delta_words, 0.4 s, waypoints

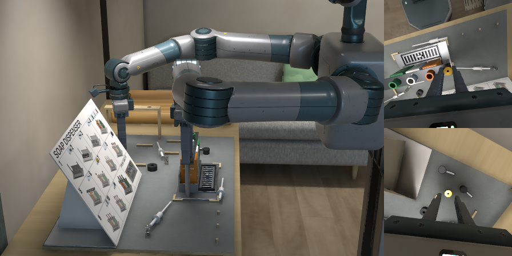R -244 741 1748, 1 100 0, -19 0 98, 41. L -19 672 1481, 0 100 0, -18 0 -98, 25. Base. Camera 1661, 0 37 93, 100 1 0

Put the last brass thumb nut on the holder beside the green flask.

R right 0 L right 1 down 1 cw 35 close 25 B500500500
